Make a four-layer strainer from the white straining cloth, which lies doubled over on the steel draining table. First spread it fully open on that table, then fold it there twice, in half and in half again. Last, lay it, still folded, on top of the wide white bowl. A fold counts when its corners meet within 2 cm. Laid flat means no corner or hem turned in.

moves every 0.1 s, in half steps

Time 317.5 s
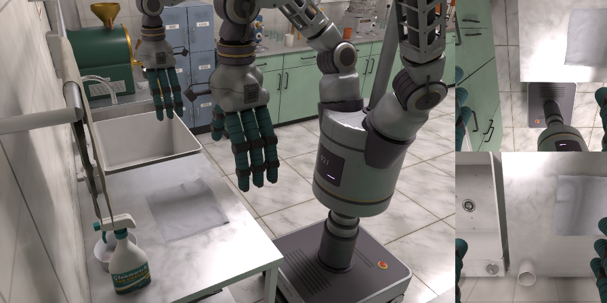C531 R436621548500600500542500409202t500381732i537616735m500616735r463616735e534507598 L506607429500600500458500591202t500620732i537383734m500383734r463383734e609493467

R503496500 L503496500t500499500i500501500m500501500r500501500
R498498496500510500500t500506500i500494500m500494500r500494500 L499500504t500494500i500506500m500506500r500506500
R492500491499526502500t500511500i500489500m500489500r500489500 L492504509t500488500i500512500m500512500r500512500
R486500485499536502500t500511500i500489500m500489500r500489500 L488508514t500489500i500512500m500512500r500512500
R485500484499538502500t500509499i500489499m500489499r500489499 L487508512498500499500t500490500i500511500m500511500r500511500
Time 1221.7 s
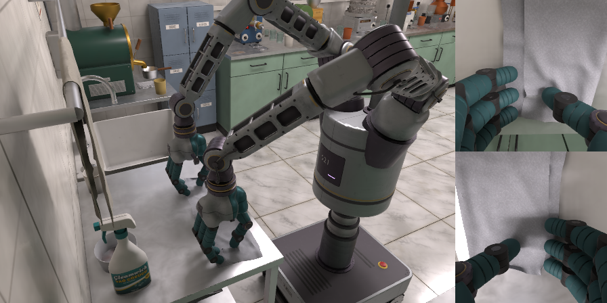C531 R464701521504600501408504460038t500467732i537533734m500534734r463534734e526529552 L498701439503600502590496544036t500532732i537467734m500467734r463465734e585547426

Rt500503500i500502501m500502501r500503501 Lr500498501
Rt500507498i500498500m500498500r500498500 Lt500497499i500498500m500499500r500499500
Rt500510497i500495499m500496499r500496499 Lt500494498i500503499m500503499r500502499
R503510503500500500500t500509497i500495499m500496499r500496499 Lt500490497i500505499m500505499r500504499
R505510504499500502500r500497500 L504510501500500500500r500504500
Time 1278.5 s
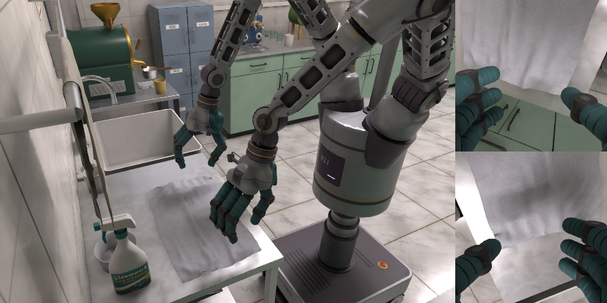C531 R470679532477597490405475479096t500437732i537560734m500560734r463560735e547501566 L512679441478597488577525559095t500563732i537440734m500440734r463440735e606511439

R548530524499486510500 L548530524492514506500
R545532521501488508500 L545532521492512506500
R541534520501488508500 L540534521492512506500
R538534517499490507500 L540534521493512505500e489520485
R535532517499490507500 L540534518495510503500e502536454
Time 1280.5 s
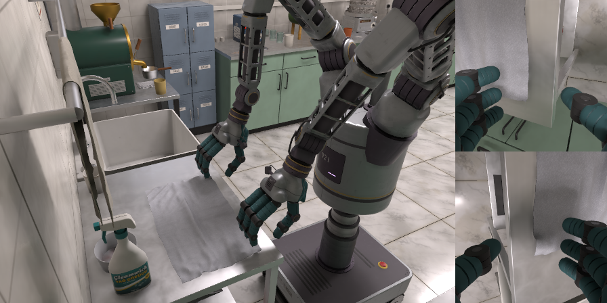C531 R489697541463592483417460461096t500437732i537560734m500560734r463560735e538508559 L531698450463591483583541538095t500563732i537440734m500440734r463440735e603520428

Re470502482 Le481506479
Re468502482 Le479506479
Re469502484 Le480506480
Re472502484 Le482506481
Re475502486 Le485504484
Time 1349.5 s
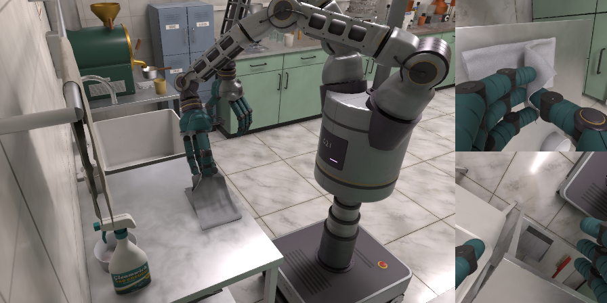C531 R500676606500600500586500449150t500410732i537588735m500588735r463588735e541487631 L480677511522579442528438426000t500511732i537495733m500483736r463498733e553544555

L494526513494500498500
L494536516493500496500
L493536515493502499500
L495532515493502499500
L498528514
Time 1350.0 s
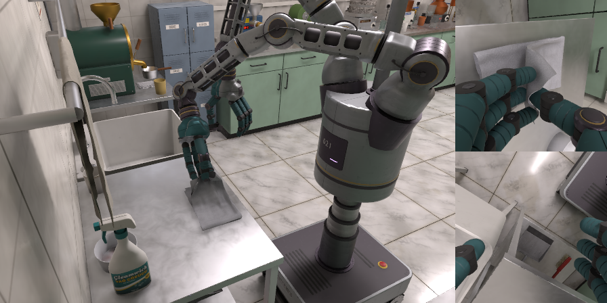C531 R500676606500600500586500449150t500410732i537588735m500588735r463588735e541487630 L478686515524574437526433430000t500511732i537495733m500483736r463498733e551558557

L498526511496500499500
L496526510496500499500
L495526512496500499500
L496522510
L498520509497502500500
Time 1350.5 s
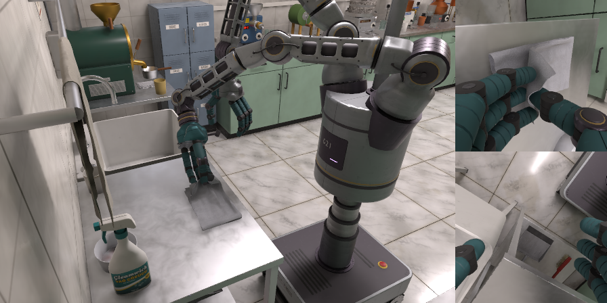C531 R500676606500600500586500449150t500410732i537588735m500588735r463588735e541487630 L476694518525572435525430433000t500511732i537495733m500483736r463498733e550573556

L499518507497502500500
L500510506
hold
hold
hold
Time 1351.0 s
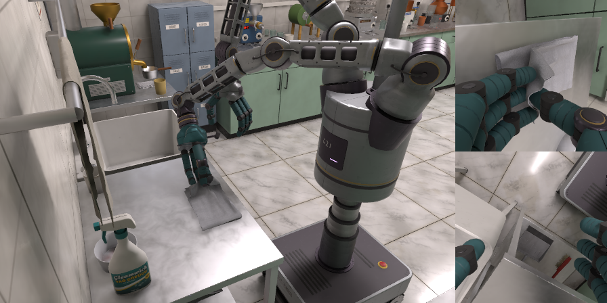C531 R500676606500600500586500449150t500410732i537588735m500588735r463588735e541487630 L476696519525571434525429434000t500511732i537495733m500483736r463498733e550578556

hold
hold
L503498500t500493496i500497500m500509496r500497500
L503500500t500506499i500486502m500498498r500485502
L503500500t500521500i500475502m500486498r500477502
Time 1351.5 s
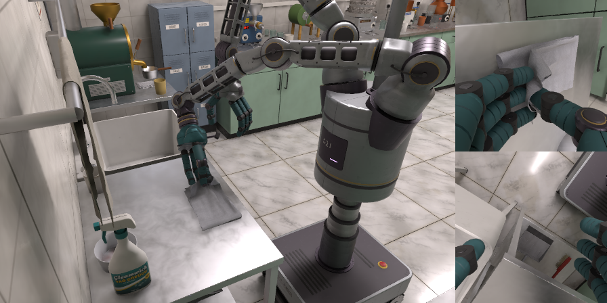C531 R500676606500600500586500449150t500410732i537588735m500588735r463588735e541487630 L476696520525571434525429434002t500513731i537488733m500483735r463490733e550578556

Lt500523500i500476502m500483499r500471502
L503494500502500501500t500522501i500482501m500484500r500481501
L503492500503500503500t500512500i500491500r500488500
L502492501506500502500m500497500
L502494504509500502500
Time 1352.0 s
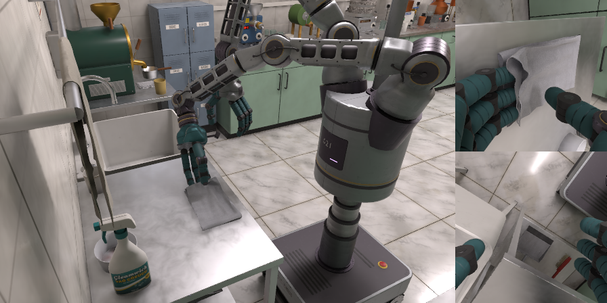C531 R500676606500600500586500449150t500410732i537588735m500588735r463588735e541487630 L475696520524573436525432432044t500537732i537466735m500465735r463466734e550576556

L502496507510500504500
L501494508509500505500
L501492508512500505500
L501492508515500505500
L499490507515500505500
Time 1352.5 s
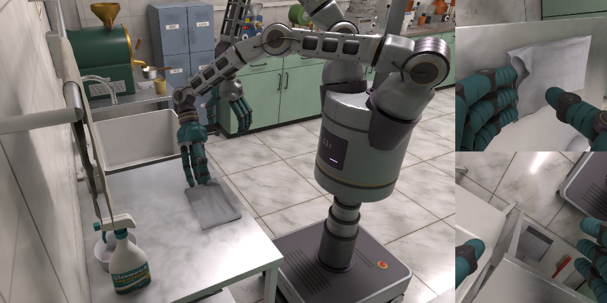C531 R500676606500600500586500449150t500410732i537588735m500588735r463588735e541487631 L474696523521580444528440425044t500538732i537466734m500465735r463465734e550566556

L498490509513498506500
L499490510513498506500
L499486510515500505500
L501480508515500505500
L502472504516500506500
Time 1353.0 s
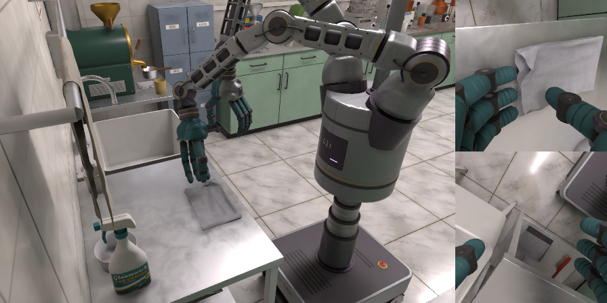C531 R500676606500600500586500449150t500410732i537588735m500588735r463588735e541487631 L473693526517587453530450419044t500538732i537466734m500465735r463465734e550555553

L503464500516500506500
L504460495516500506500
L504470495512498505500
hold
hold
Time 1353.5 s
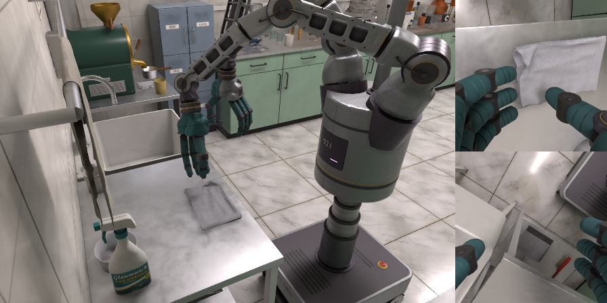C531 R500676606500600500586500449150t500410732i537588735m500588735r463588735e541487631 L473688526514592462533460414044t500538732i537465734m500465735r463465734e551540548

hold
R503496500
Le498514506
L505496497
hold
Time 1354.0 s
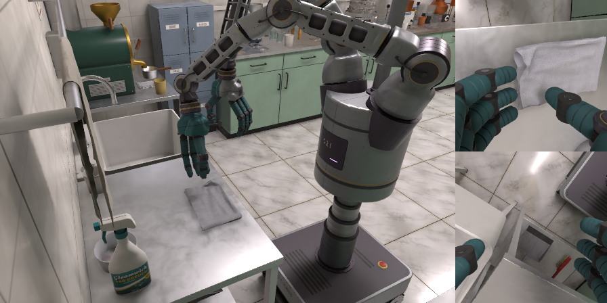C531 R500676606500600500586500449150t500410732i537588735m500588735r463588735e541487631 L474688526514591462532459415044t500538732i537465734m500465735r463465734e551541549

hold
hold
L511464491510494504500
L519436482519486509500
L525422471525482514500
R505496497 L532432469525480511500
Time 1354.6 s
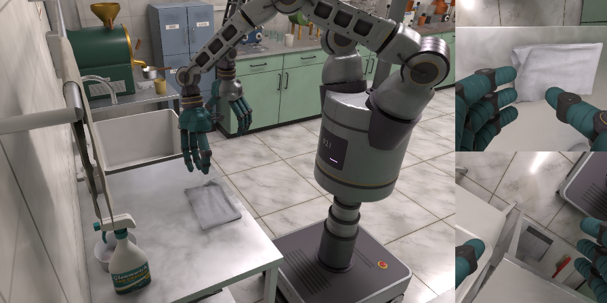C531 R500676606500600500586500449150t500410732i537588735m500588735r463588735e541487631 L476678523511596473541471414044t500538732i537465734m500465735r463465734e555525541

L536448468522480508500
L539464465516478506500
L545474457512474505500e518456455
L553478448507472504500
L564480439506472502500
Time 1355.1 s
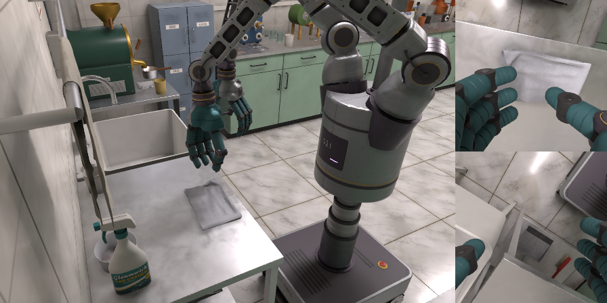C531 R500676606500600500586500449150t500410732i537588735m500588735r463588735e541487631 L486670513507599488560486421044t500538732i537465734m500465735r463465734e562506526

L573482434504472501500
L578484425503472503500
R503496500 L582484423503472503500
L585486420504474501500e527464454
L586488419503476500500e527468454
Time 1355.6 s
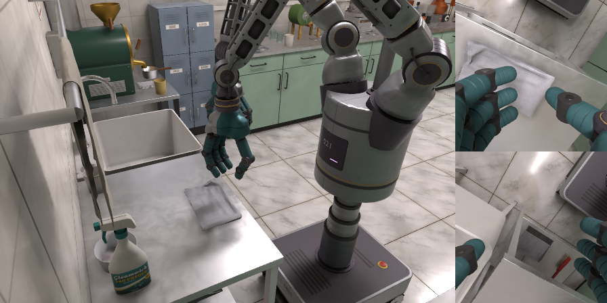C531 R500676606500600500586500449150t500410732i537588735m500588735r463588735e541487631 L506666494504600494579493439044t500538732i537465734m500465735r463465734e572492513

L585490420503476500500e526472449
L585490420502474501500
L585492420502474501500
L586492419503474500500
L586494419504474501500
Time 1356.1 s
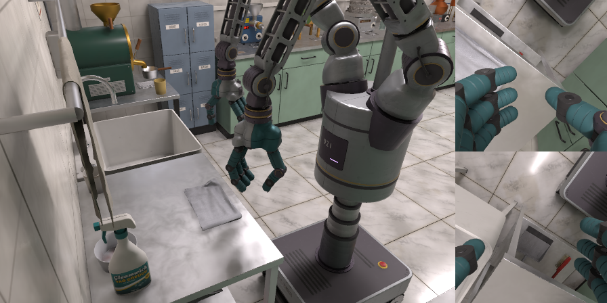C531 R500676606500600500586500449150t500410732i537588735m500588735r463588735e541487631 L527665473502600497591497459044t500538732i537465734m500465735r463465734e582483497

L586494419503472503500t500503500i500497500m500497500r500497500
L584496422502472501500t500508500i500491500m500491500r500492500
L583498426503470500500t500512500i500487500m500487500r500488500e525492453
L580500426501468498500m500490500r500490500e520496459
L579502428500468497500
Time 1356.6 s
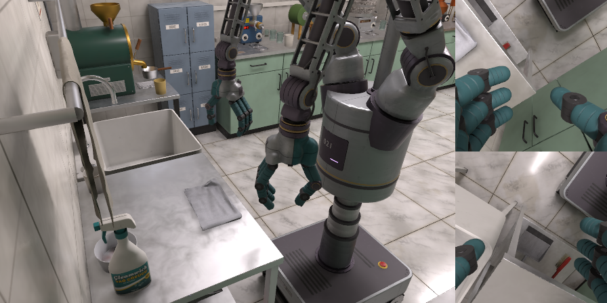C531 R500676606500600500586500449150t500410732i537588735m500588735r463588735e541487631 L548664453499600501599501485065t500548732i537454735m500454735r463455734e593478480

L579506428498468496500t500503500
L579508428498468499500
L581510428498466499500
L579512428498466499500
L580514429500466497500
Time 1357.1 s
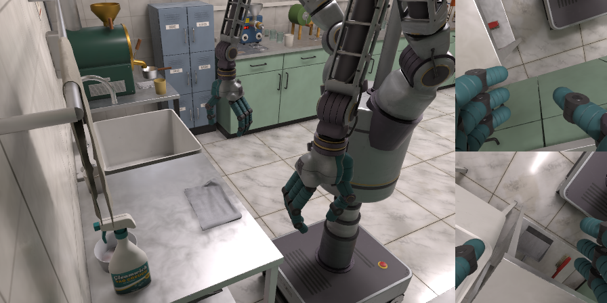C531 R500676606500600500586500449150t500410732i537588735m500588735r463588735e541488631 L568667433499600500599501515069t500550732i537452735m500452735r463452735e600478466

L580514429498466499500
L577516429498466499500
L573516434498468499500
L547510458498480499500
L520500486498492499500
